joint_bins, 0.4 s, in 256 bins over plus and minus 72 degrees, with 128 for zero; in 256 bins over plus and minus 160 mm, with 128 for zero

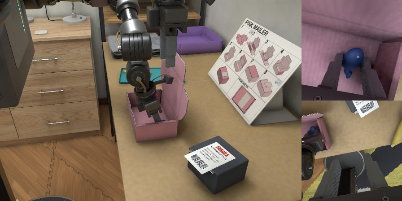R joints 135 26 -118 110 -70 35 -9, 481 -209 341, 0 0 -100, -2 -100 0, 38. L joints 92 -10 -119 89 -64 -16 8, 511 -38 32, 32 -1 -95, -2 -100 0, 30. Torso joints 715. Base. Camera 306 -772 585, 20 83 -52, 97 -24 0

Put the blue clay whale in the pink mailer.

128 128 128 128 128 128 128 88 128 128 128 127 128 128 127 64 128 128 128 128
